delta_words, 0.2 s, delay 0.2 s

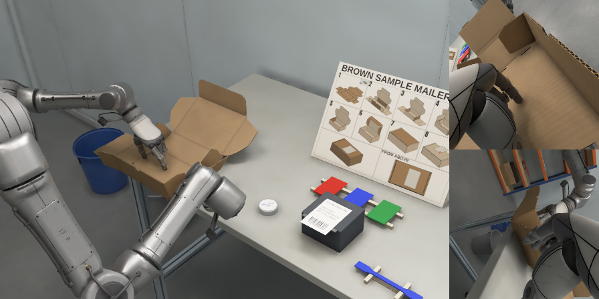R -106 983 1171, 24 80 55, -79 -17 59, 104, tips 9 -10 133, 25 112 135, 6 113 135, -11 112 131. L -302 1029 1452, 6 100 6, -74 1 67, 55, tips 11 -1 133, 14 -99 135, 7 -47 79, -10 -44 70. Base. Camera 1846, -4 57 82, 100 8 0

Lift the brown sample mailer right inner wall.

R left 24 up 36 away 53 tipnear 5 ccw 3 tipleft 14 close 1t501504501i500498501m500498500r499497501 L left 3 down 12 tipleft 1 close 3t500497500i502500501m500500500r500500500 B500500500
